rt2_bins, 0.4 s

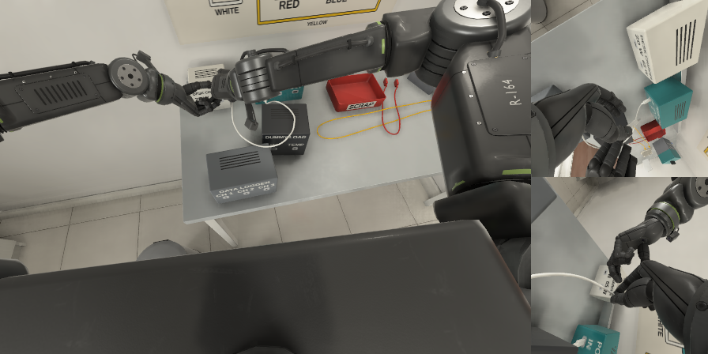R 549 29 155, 56 -20 -80, 34 94 0, 0, tips 13 36 105, 14 44 106, 5 38 54, -8 36 47, -19 35 43. L 568 72 160, 35 -93 -6, 8 -4 100, 24, tips 13 -21 105, 20 -58 105, 6 -58 105, -8 -34 56, -18 -33 51. Base. Head -7 64. Camera 116 -6 558, 43 -5 -90, -12 -99 0

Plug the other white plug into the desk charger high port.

0 128 128 128 128 128 128 253 128 128 128 128 128 128 128 128 128 128 128 128 128 128 128 131 117 124 130 129 120 177 128 128 128 128 128 128 128 128 128 128 128 128 128 128 128 128 128 128 128 128
